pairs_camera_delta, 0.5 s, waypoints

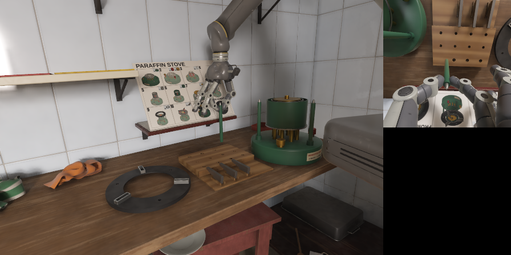R 117 -88 862, 4 96 29, -88 17 -44, 7, tips 0 -17 175, 30 96 176, 0 13 177, -30 100 175. Base. Camera 355, -6 -97 -25

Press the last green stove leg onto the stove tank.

position x=+134 y=-61 z=+38 rotation rx=+2.0 ry=+33.2 rz=+9.3 grip=-7 thumb thumb_x=+0 thumb_y=+19 thumb_z=-8 index index_x=+0 index_y=+0 index_z=+0 middle middle_x=+0 middle_y=-29 middle_z=-15 ring ring_x=+0 ring_y=+0 ring_z=+0 | base forward=+0 left=+0 turn_left=+0.0
